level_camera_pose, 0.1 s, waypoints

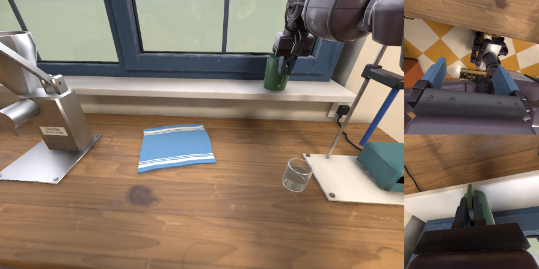R 269 162 613, 1 99 14, -100 0 8, 11. L -305 -27 160, 0 100 0, 100 0 -7, 94. Head 4 34. Camera 1282, 0 56 83, 100 0 0
R567541403501599514400500508011 L424493290500600500600500493094 E500500

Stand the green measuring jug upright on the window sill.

R567541403500599514400499507000 E501500
